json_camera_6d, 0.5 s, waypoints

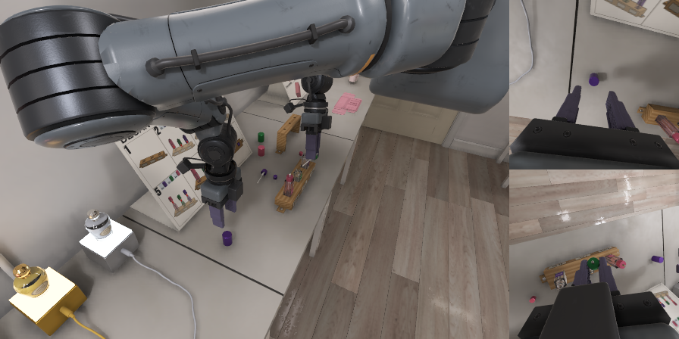R 171 -45 841, -1 96 27, -48 23 -85, 20. L -73 109 693, 0 77 64, 46 -57 68, 46. Camera 1440, 0 -77 -64
{"right": {"position": [0.171, -0.045, 0.841], "rotation": [0.877, 0.136, -0.461, -0.480, 0.234, -0.845], "gripper": 0.020}, "left": {"position": [-0.073, 0.109, 0.693], "rotation": [-0.889, -0.296, 0.350, 0.459, -0.568, 0.683], "gripper": 0.046}}

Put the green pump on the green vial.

{"right": {"position": [0.157, -0.053, 0.843], "rotation": [0.693, 0.038, -0.720, -0.710, 0.210, -0.672], "gripper": 0.014}, "left": {"position": [-0.073, 0.109, 0.693], "rotation": [-0.889, -0.296, 0.350, 0.459, -0.568, 0.683], "gripper": 0.046}}
